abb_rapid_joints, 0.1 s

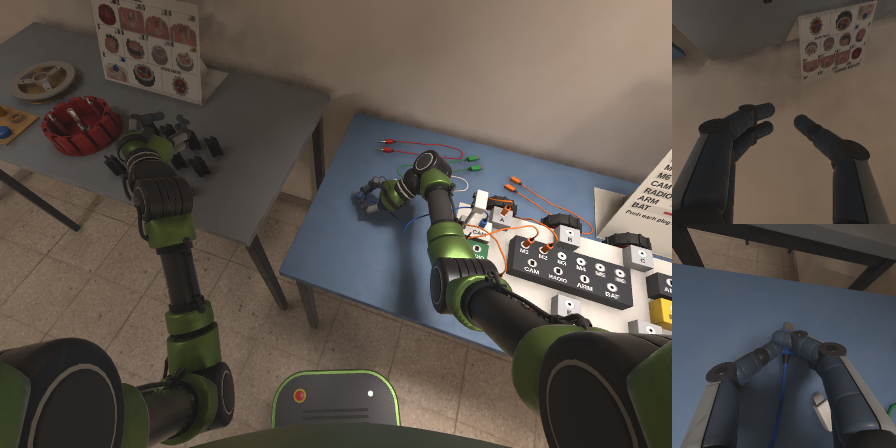R joints 4 27 56 44 -102 -5, 658 -96 840, 44 62 -65, 90 -34 28, 0, tips 0 -9 143, 12 -4 142, -12 16 147. L joints 11 1 124 -40 -38 -87, 648 342 1155, 96 -3 -27, 14 90 40, 21, tips 0 20 145, 12 -18 146, -12 -19 147. Torso joints 658. Base. Head -1 60. Camera 101 -2 1647, 50 -1 -87, -3 -100 0
T_ROB_R: MoveAbsJ [4.1,27.4,55.6,43.8,-101.6,-5.3], vmax, fine, tool0;
T_ROB_R: g_MoveTo 0.0;
T_ROB_R: Set_thumb [0.0,-9.3,142.6];
T_ROB_R: Set_index [11.5,-3.7,141.6];
T_ROB_R: Set_middle [-11.5,15.8,147.2];
T_ROB_L: MoveAbsJ [10.7,0.5,123.7,-39.9,-37.9,-86.6], vmax, fine, tool0;
T_ROB_L: g_MoveTo 21.2;
T_ROB_L: Set_thumb [0.0,19.7,145.4];
T_ROB_L: Set_index [11.5,-18.3,146.4];
T_ROB_L: Set_middle [-11.5,-18.9,146.6];
Set_torso [658.2];
Set_base [0.0,0.0,0.0];
Set_head [-1.5,60.0];

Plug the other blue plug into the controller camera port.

T_ROB_R: MoveAbsJ [4.1,26.7,60.1,44.4,-104.3,-2.7], vmax, fine, tool0;
T_ROB_R: Set_thumb [0.0,8.7,133.6];
T_ROB_R: Set_index [11.5,-12.0,137.6];
T_ROB_R: Set_middle [-11.5,-10.9,134.1];
T_ROB_L: g_MoveTo 21.0;
T_ROB_L: Set_thumb [0.0,18.9,145.6];
T_ROB_L: Set_index [11.5,-17.7,146.3];
T_ROB_L: Set_middle [-11.5,-18.6,146.5];
